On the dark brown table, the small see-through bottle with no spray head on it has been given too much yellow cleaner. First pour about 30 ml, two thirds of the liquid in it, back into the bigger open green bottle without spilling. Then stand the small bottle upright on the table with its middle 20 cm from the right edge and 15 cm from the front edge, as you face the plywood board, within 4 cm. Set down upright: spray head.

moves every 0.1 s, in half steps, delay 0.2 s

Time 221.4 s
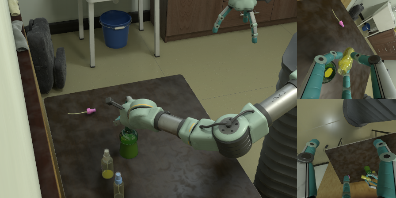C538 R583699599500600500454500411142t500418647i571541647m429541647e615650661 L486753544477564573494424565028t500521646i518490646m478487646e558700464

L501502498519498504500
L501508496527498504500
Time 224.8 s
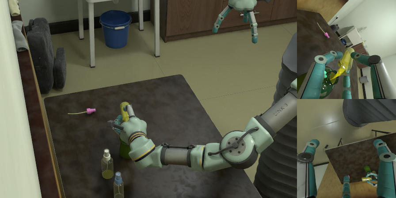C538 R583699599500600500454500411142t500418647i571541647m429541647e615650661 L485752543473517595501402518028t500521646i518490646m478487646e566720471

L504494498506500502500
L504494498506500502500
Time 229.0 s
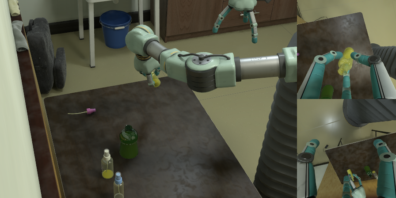C538 R583699599500600500454500411142t500418647i571541647m429541647e615650661 L508743587517590539583465543028t500520646i518491646m478487646e542682509

L527536514490544528500
L524534514490542528500
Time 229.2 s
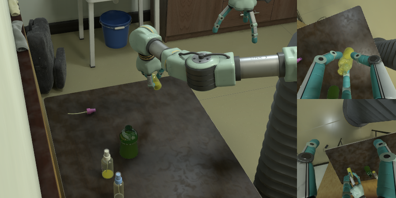C538 R583699600500600500454500411142t500418647i571541647m429541647e615650661 L509746588514593535590473534028t500520646i518490646m478487646e542682511

L525532513490542528500
L527530514490542528500
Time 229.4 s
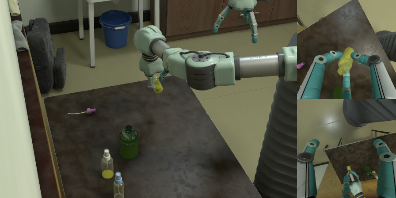C538 R583699599500600500454500411142t500418647i571541647m429541647e615650661 L511750589511594531596481522028t500520646i518490646m478487646e543683512

L530532513490542528500
L530532513490542528500
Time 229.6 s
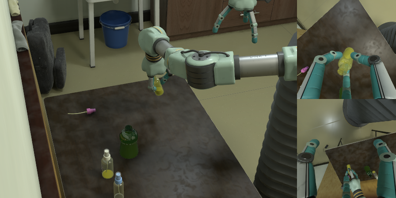C538 R583699600500600500454500411142t500418647i571541647m429541647e615650661 L512753590507596527599489512028t500520646i518490646m478487646e543683513

L528536512490542528500
L526536511490542528500
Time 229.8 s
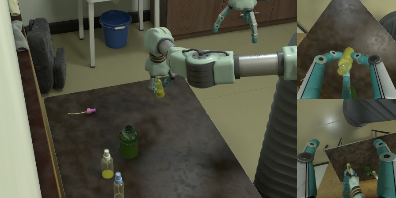C538 R583699600500600500454500411142t500418647i571541647m429541647e615650661 L514755591504597524600495503028t500520646i518490646m478487646e543683515

L525538510492542526500
L524540512493538524500
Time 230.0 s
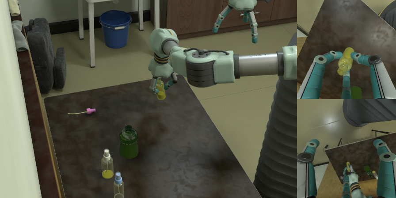C538 R583699600500600500454500411142t500418647i571541647m429541647e615650661 L516758592498598521599505488028t500520646i518490646m478487646e543684516

L522544510493532520500
L518546510495522514500
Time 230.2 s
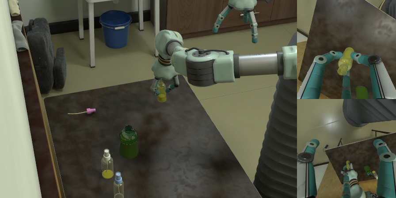C538 R583699600500600500454500411142t500418647i571541647m429541647e615650661 L518762593493598519596512476028t500520646i518490646m478487646e543684517

L514544508497514508500
L510538502
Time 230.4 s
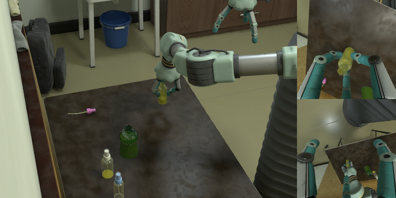C538 R583699600500600500454500411142t500418647i571541647m429541647e615650661 L519764594490598518593516468028t500520646i518490646m478487646e544686518

L507528500
L503516500
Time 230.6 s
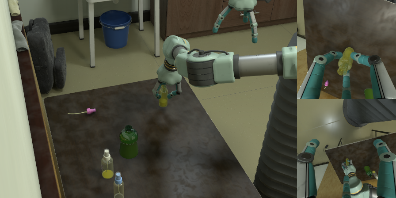C538 R583699600500600500454500411142t500418647i571541647m429541647e615650661 L521769595487598517590519461028t500520646i518490646m478487646e545688520

hold
hold
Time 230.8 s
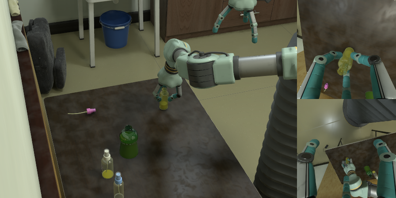C538 R583699600500600500454500411142t500418647i571541647m429541647e615650661 L521772595487598517590519460028t500520646i518490646m478487646e545689520

Lt500490495i485506493m515508493
L503500500t500489495i484507492m516509492
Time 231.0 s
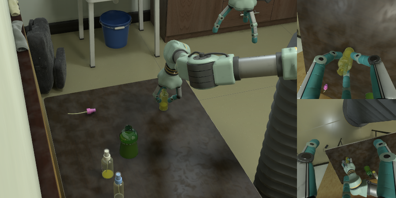C538 R583699600500600500454500411142t500418647i571541647m429541647e615650661 L521773595487598517590519460028t500520646i518490646m478487646e545690521

Lt500487494i482508491m518510491
hold
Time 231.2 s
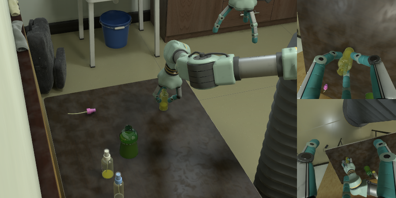C538 R583699600500600500454500411142t500418647i571541647m429541647e615650661 L521773595487598517590519460028t500520646i518490646m478487646e545690521

hold
L501498498t500494497i491504496m510506496
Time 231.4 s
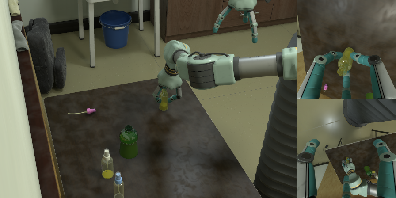C538 R583699600500600500454500411142t500418647i571541647m429541647e615650661 L521773595487598517590519460027t500520645i518490646m478487646e545690521

L501496498t500501500i499500500m501500500
L502488501t500502500i501499500m499499500
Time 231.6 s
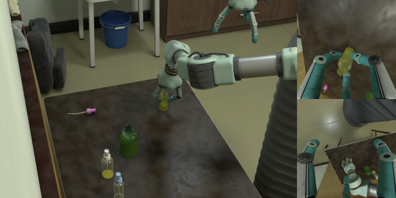C538 R583699600500600500454500411142t500418647i571541647m429541647e615650661 L521773595487598517590519460027t500520645i518490646m478487646e545690521

L502476501t500502500i502499500m498499500
L502454501t500503500i503498500m497498500
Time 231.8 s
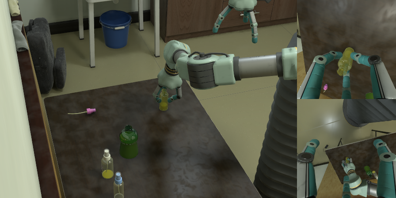C538 R583699600500600500454500411142t500418647i571541647m429541647e615650661 L521773595487598517590519460029t500521646i518490646m478487646e545690521

L503430500t500508500i509495500m493496500
L506410495t500517501i515491500m487492500
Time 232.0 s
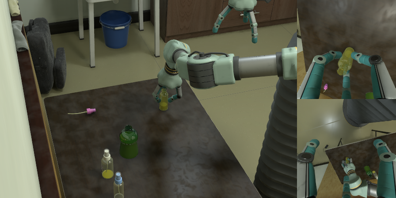C538 R583699600500600500454500411142t500418647i571541647m429541647e615650661 L521772595487598517590519460032t500522646i520489647m476486647e545689521

L516396487t500523501i520488500m481489500
L529384479t500526501i523486500m478487500
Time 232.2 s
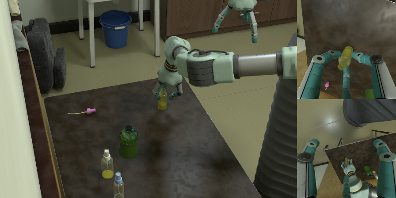C538 R583699600500600500454500411142t500418647i571541647m429541647e615650661 L521768595487598517590519460038t500525646i522488647m474485647e544686520

L541378473t500527500i524486500m476487500e488430458
L545386468t500526500i524486500m476487500
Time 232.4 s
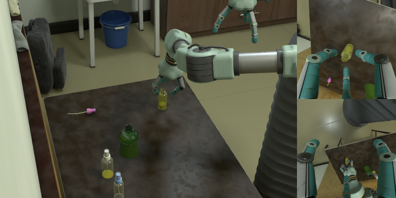C538 R583699600500600500454500411142t500418647i571541647m429541647e615650661 L521760595486598518590520460063t500539647i533481647m464479647e543681518

L541402465t500524500i523486499m479488499
L531430473
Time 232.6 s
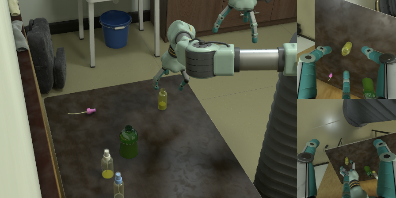C538 R583699600500600500454500411142t500418647i571541647m429541647e615650661 L524751593486597518590520460097t500556647i548473647m450471647e542675514

L523452482t500509499
L513474492t500505499i502499500
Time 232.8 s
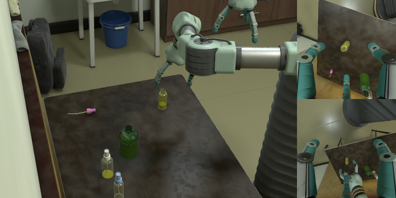C538 R583699600500600500454500411142t500418647i571541647m429541647e615650661 L528742590486597518590520460131t500573647i563464647m435462647e541670511

Lt500502499
L506494499
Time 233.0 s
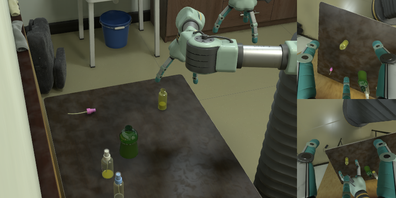C538 R583699599500600500454500411142t500418647i571541647m429541647e615650661 L530737588486597518590520460142t500580647i571459646m429459646e541667508

hold
hold
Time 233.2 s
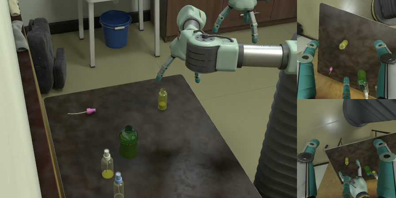C538 R583699600500600500454500411142t500418647i571541647m429541647e615650661 L530736588487598518590519460142t500583646i571459646m429459646e541666508

L503496500
hold
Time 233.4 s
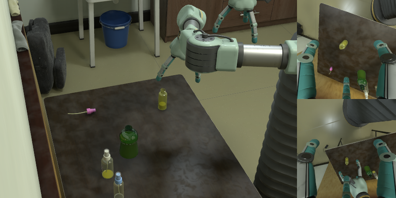C538 R583699600500600500454500411142t500418647i571541647m429541647e615650661 L530736588487598517590519460142t500582646i571459647m429459646e541666508

hold
L500498500
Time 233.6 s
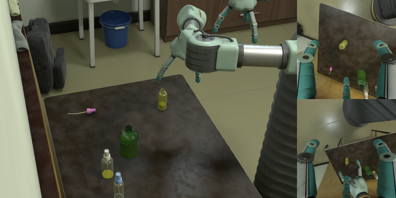C538 R583699600500600500454500411142t500418647i571541647m429541647e615650661 L530736588487598517590519460142t500582646i571459647m429459646e541666508

hold
hold
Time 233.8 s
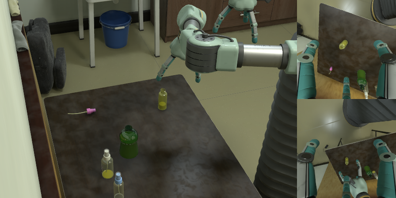C538 R583699600500600500454500411142t500418647i571541647m429541647e615650661 L530736588487598517590519460142t500582646i571459647m429459646e541666508

hold
hold
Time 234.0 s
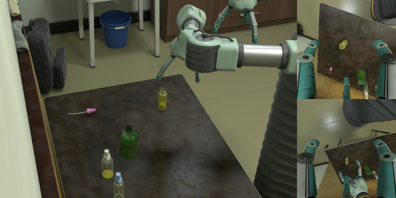C538 R583699600500600500454500411142t500418647i571541647m429541647e615650661 L530736588487598517590519460142t500582646i571459647m429459646e541666508

hold
hold
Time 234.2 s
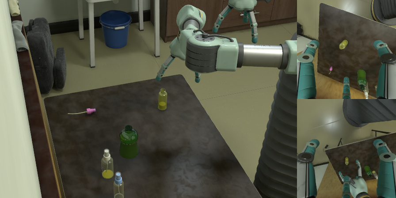C538 R583699600500600500454500411142t500418647i571541647m429541647e615650661 L530736588487598517590519460142t500582646i571459647m429459646e541666508

hold
hold
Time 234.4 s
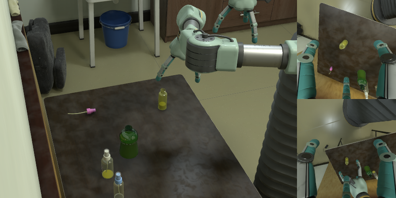C538 R583699600500600500454500411142t500418647i571541647m429541647e615650661 L530736588487598517590519460142t500582646i571459647m429459646e541666508

hold
hold
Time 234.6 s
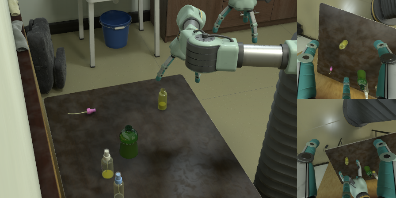C538 R583699600500600500454500411142t500418647i571541647m429541647e615650661 L530736588487598517590519460142t500582646i571459647m429459646e541666508

hold
hold
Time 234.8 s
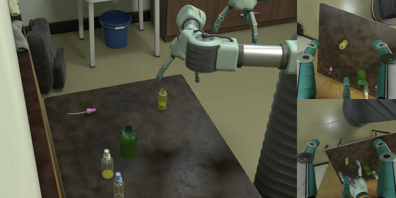C538 R583699600500600500454500411142t500418647i571541647m429541647e615650661 L530736588487598517590519460142t500582646i571459647m429459646e541666508

hold
hold
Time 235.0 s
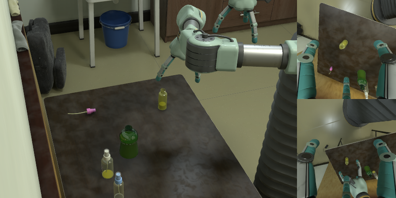C538 R583699600500600500454500411142t500418647i571541647m429541647e615650661 L530736588487598517590519460142t500582646i571459647m429459646e541666508

hold
hold
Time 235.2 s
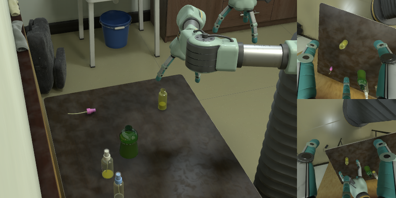C538 R583699600500600500454500411142t500418647i571541647m429541647e615650661 L530736588487598517590519460142t500582646i571459647m429459646e541666508

hold
hold
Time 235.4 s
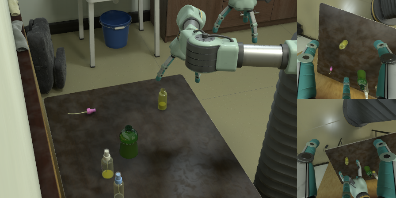C538 R583699600500600500454500411142t500418647i571541647m429541647e615650661 L530736588487598517590519460142t500582646i571459647m429459646e541666508

done
